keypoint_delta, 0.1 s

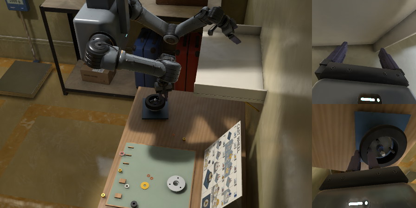R 21 1381 1500, 0 100 0, -98 0 -22, 24. L 425 997 1600, 65 71 27, -5 -31 95, 94. Base. Camera 1459, -1 69 73, 100 2 0

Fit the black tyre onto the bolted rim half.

R501509499489500498509500503 L500500500 B500500500
